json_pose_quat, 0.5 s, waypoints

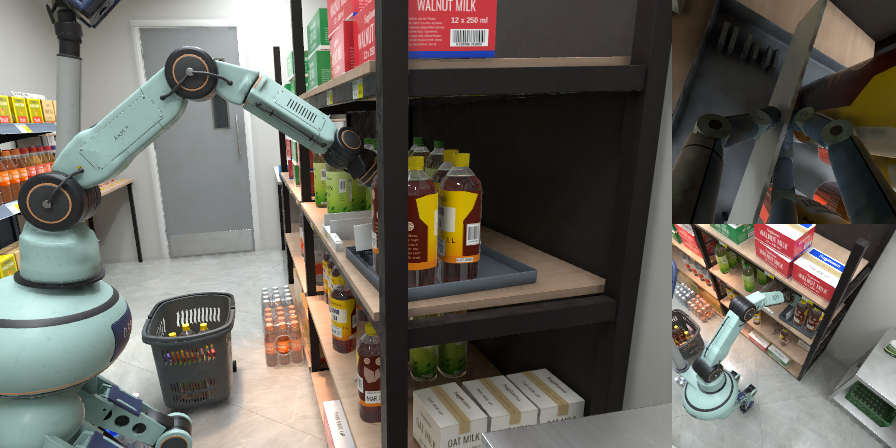R 732 -108 965, 69 -23 -69, -18 -97 14, 0, tips 0 -11 145, 4 2 146, -6 3 145. Base. Camera 292 -1009 1204, 24 94 -24, 97 -26 -4
{"arm": {"position": [0.732, -0.108, 0.965], "rotation": [0.100, 0.918, -0.054, 0.381], "gripper": 0.000, "thumb": [0.000, -0.011, 0.145], "index": [0.004, 0.002, 0.146], "middle": [-0.006, 0.003, 0.145]}, "base": [0.000, 0.000, 0.000]}

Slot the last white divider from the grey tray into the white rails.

{"arm": {"position": [0.731, -0.103, 0.968], "rotation": [0.099, 0.920, -0.055, 0.376], "gripper": 0.035, "thumb": [0.000, 0.014, 0.128], "index": [-0.028, -0.017, 0.114], "middle": [0.025, -0.015, 0.115]}}
